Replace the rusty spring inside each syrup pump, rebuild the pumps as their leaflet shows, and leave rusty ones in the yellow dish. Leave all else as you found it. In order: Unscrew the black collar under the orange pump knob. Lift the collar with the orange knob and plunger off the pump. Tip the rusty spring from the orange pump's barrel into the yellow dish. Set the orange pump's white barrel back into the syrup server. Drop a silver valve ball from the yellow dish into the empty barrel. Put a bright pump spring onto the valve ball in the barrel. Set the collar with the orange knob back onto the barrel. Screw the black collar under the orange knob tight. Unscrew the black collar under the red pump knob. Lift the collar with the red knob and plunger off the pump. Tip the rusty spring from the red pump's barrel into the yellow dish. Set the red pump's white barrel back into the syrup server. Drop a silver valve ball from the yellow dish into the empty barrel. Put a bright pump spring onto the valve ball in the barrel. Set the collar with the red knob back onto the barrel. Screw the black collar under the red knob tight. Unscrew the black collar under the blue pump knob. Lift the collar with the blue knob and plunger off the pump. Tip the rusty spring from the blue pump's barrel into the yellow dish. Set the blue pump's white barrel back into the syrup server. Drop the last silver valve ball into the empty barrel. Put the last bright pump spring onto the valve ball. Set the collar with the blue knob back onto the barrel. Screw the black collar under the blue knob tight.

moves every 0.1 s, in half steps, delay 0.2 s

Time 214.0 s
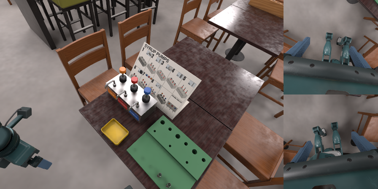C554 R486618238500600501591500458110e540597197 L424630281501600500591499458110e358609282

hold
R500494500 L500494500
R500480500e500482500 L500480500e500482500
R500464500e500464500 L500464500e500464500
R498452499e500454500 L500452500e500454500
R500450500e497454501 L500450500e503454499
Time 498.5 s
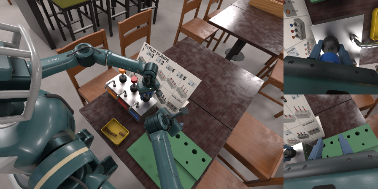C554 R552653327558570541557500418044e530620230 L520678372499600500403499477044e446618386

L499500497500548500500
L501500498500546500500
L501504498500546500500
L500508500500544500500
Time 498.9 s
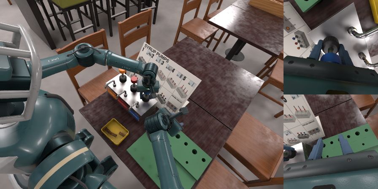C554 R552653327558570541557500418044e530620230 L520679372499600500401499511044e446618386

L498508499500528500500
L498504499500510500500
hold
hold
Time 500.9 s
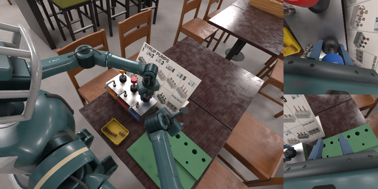C554 R552653327558570541557500418044e530620230 L519679372501600500599499510044e446620386

L501502498500612500500
L501502498500612500500
L499502497500614500500
L499502497500608500500
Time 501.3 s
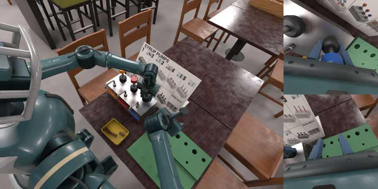C554 R552653327558570541557500418044e530620230 L520680372500600499568499426044e446621385

L499502497500586500500
L499502497500562500514
L499502497500534500511
hold
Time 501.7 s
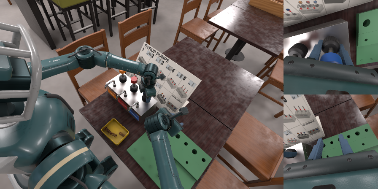C554 R552653327558570541557500418044e530620230 L520680372500600499517499401053e446621385

hold
L499500502500492500500
L499500502500458500500
L499500502500422500500
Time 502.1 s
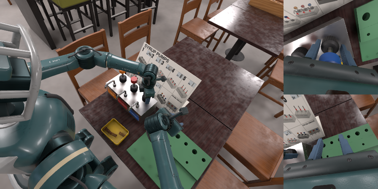C554 R552653327558570541557500418044e530620230 L520680372500600499517499401055e446621386

L502500501500398500500
L502498501500392500500
L500498500500388500500
L500498500500388500500
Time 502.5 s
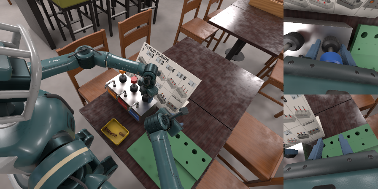C554 R552653327558570541557500418044e530620230 L519680372500600500581499442055e446621386

L500500500500388500500
L500500500500388500500
L500500500500388500500
L500500500500388500500
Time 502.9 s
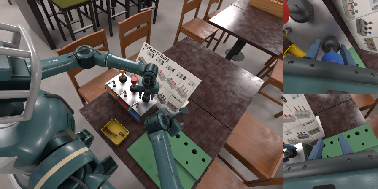C554 R552653327558570541557500418044e530620230 L519679372501600500600499510055e446620386

L500500500500388500500
L500500500500388500500
L500498500500388500500
L500498500500388500500
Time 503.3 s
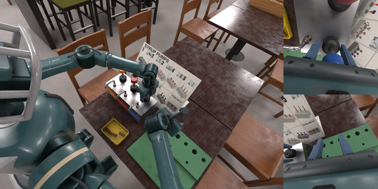C554 R552653327558570541557500418044e530620230 L520679371500600500561500580055e446620386

L500498500500388500500
L500500500500388500500
L500500500500388500500
L500500500500388500500
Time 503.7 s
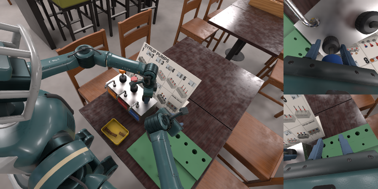C554 R552653327558570541557500418044e530620230 L520679371500600500473500596055e446620386

L502498501500388500500
L502498501500388500500
L501498498500388500500
L498500499500388500500
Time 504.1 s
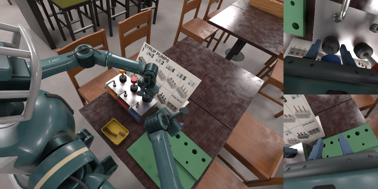C554 R552653327558570541557500418044e530620230 L521679372500600500416500554055e446619385

L500500500500388500500
L499500502500388500500
L500500500500388500500
L500500500499394502500
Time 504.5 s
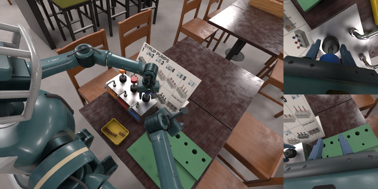C554 R552653327558570541557500418044e530620230 L520679372500600500406500465055e446618386

L500498500499416502500
L500498500500442500479
L500500500500468500500
L498500499500488500500
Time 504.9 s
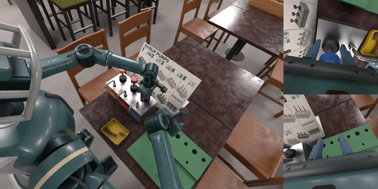C554 R552653327558570541557500418044e530620230 L520679372500600500439499421046e446618385

hold
L498500499500500500500
hold
hold
L498500499500542500500
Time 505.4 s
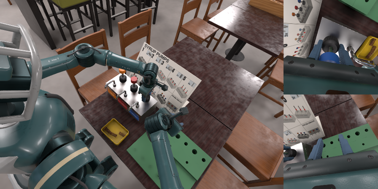C554 R552653327558570541557500418044e530620230 L520679372500600500441500419044e446618385

L498502499500584500500
L498502499500604500500
L498502499500610500500
L500502500500614500500
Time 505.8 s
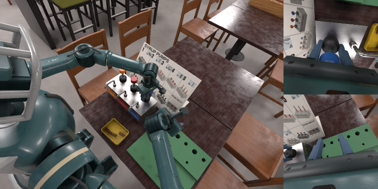C554 R552653327558570541557500418044e530620230 L521679372500600500406499465044e446618385

L500502500500614500500
L500502500500612500500
L500502500500612500500
L500502500500612500500
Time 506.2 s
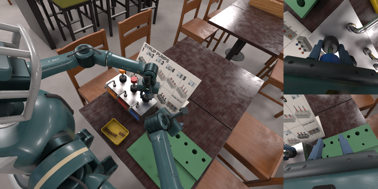C554 R552653327558570541557500418044e530620230 L520679372499600500411499545044e446619385

L501500498500612500500
L501500498500612500500
L501502498500612500500
L501502498500612500500
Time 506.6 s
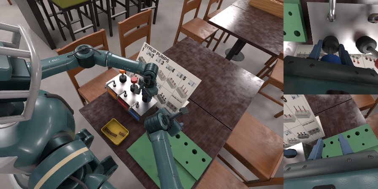C554 R552653327558570541557500418044e530620230 L520679371500600501463499593044e446619385

L501502498500612500500
L501502498500612500500
L501502498500614500500
L501502498500612500500
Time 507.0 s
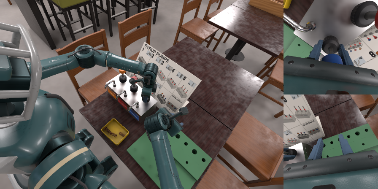C554 R552653327558570541557500418044e530620230 L520679372500600501552499585044e446620386

L501500498500612500500
L501500498500612500500
L501500498500612500500
L501500498500612500500
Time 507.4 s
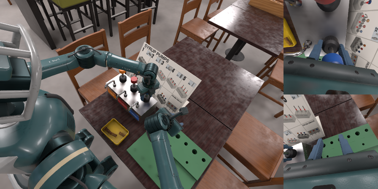C554 R552653327558570541557500418044e530620230 L519679372501600500598499520044e446620386

L501500498500612500500
L501500498500612500500
L499500497500614500500
L499500497500612500500
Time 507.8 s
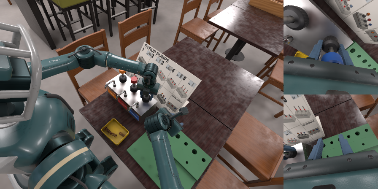C554 R552653327558570541557500418044e530620230 L520679372501600500587499450044e446621386

L499502497500608500500
L499502497500588500500
L499500497500562500514
L499500497500532500511
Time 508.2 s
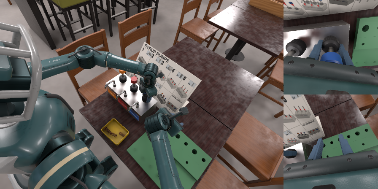C554 R552653327558570541557500418044e530620230 L520679373500600500529499404044e446621386

hold
hold
L501500503500492500500
L501500503500458500500
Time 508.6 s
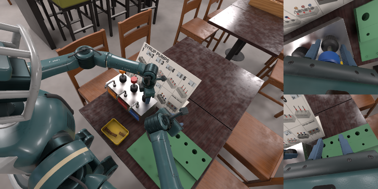C554 R552653327558570541557500418044e530620230 L520679372500600499515499401055e446621386

L500500500500422500500
L500500500500400500500
L500500500500392500500
L500500500500388500500
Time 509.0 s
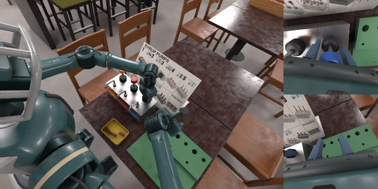C554 R552653327558570541557500418044e530620230 L520679372500600500567499426055e446621386

L500500500500386500500
L500498500500388500500
L500498500500390500500
L500500500500388500500
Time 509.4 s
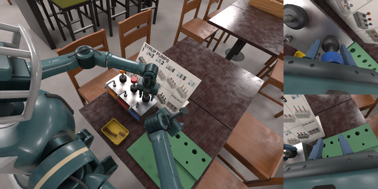C554 R552653327558570541557500418044e530620230 L520679372500600500600500500055e446621385

L499500502500388500500
L499500502500388500500
L500500500500388500500
L500500500500388500500
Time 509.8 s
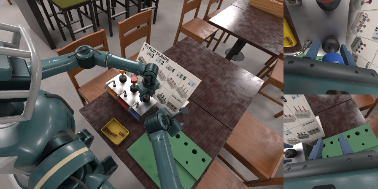C554 R552653327558570541557500418044e530620230 L520679372500600500575500566055e446620385

L500500500500388500500
L500500500500390500500
L500500500500388500500
L500500500500388500500
